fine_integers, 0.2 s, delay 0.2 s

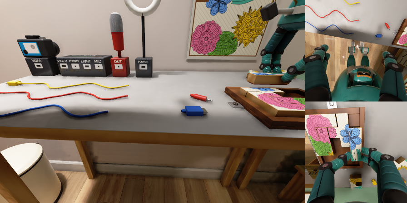R 444 -318 839, 0 0 -100, 99 -11 0, 20, tips 0 -19 145, 12 19 146, -12 18 147. L 368 49 1020, 0 0 -100, 0 -100 0, 126, tips 0 75 145, 12 -74 147, -12 -74 147. Base. Camera 183 -6 907, 89 -6 -45, -7 -100 0
44352,-31770,83930,23363,20995,-69,1993,0,-1881,14509,1151,1852,14627,-1152,1792,14651,36843,4874,101992,31411,-3,-5,12610,0,7515,14544,1151,-7410,14652,-1152,-7410,14652,0,0,0

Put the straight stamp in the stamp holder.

44296,-31815,83558,23374,20963,32,506,0,-450,13899,1152,742,14239,-1151,586,14248,36846,4881,101997,31413,-2,-2,12610,0,7515,14544,1152,-7410,14652,-1151,-7410,14652,13,-8,1
